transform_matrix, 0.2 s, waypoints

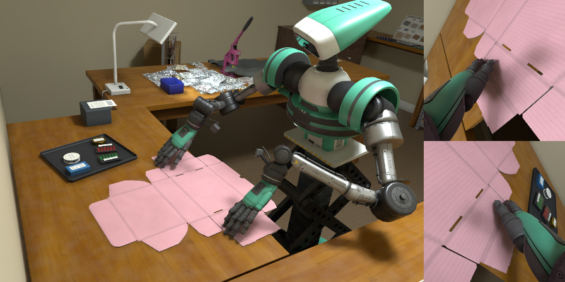R 499 -198 826, -20 -17 -97, 98 7 -21, 31, tips 55 104 75, 29 144 93, 5 156 98, -18 145 97, -39 121 88. L 457 220 827, -20 17 -96, -98 5 21, 31, tips 55 -104 75, 30 -144 93, 4 -156 99, -18 -145 97, -40 -123 85. Base. Camera 1046 871 1525, -47 -76 -46, -87 49 8
right matrix: -0.104 0.975 -0.195 0.499 0.983 0.070 -0.172 -0.198 -0.154 -0.210 -0.966 0.826; gripper: 0.031; thumb: 0.055 0.104 0.075; index: 0.029 0.144 0.093; middle: 0.005 0.156 0.098; ring: -0.018 0.145 0.097; little: -0.039 0.121 0.088
left matrix: -0.088 -0.976 -0.201 0.457 -0.984 0.053 0.171 0.220 -0.156 0.213 -0.964 0.827; gripper: 0.031; thumb: 0.055 -0.104 0.075; index: 0.030 -0.144 0.093; middle: 0.004 -0.156 0.099; ring: -0.018 -0.145 0.097; little: -0.040 -0.123 0.085
base: 0.000 0.000 0.000

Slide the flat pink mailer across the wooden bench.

right matrix: -0.066 0.970 -0.233 0.464 0.986 0.028 -0.163 -0.210 -0.152 -0.241 -0.959 0.823; gripper: 0.027; index: 0.027 0.143 0.095; middle: 0.005 0.149 0.105; little: -0.040 0.123 0.085
left matrix: -0.097 -0.969 -0.226 0.455 -0.983 0.058 0.172 0.220 -0.154 0.239 -0.959 0.824; gripper: 0.028; index: 0.029 -0.144 0.094; middle: 0.006 -0.150 0.106
